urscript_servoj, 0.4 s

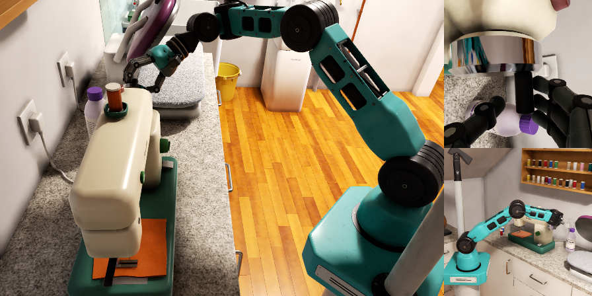R joints 0 49 63 -64 24 -6, 642 252 246, 23 82 -52, 41 40 82, 24, tips 0 -20 121, 19 19 123, 0 19 123, -19 19 123. Camera -11 715 660, 49 -63 -61, -75 -66 7
servoj([0.0074, 0.8479, 1.0978, -1.1209, 0.4139, -0.1087])
rq_move(198)
set_thumb([0.000, -0.020, 0.121])
set_index([0.019, 0.019, 0.123])
set_middle([0.000, 0.019, 0.123])
set_ring([-0.019, 0.019, 0.123])

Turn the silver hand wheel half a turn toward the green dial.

servoj([0.0410, 0.7821, 1.2518, -1.1150, 0.3872, -0.2016])
rq_move(196)
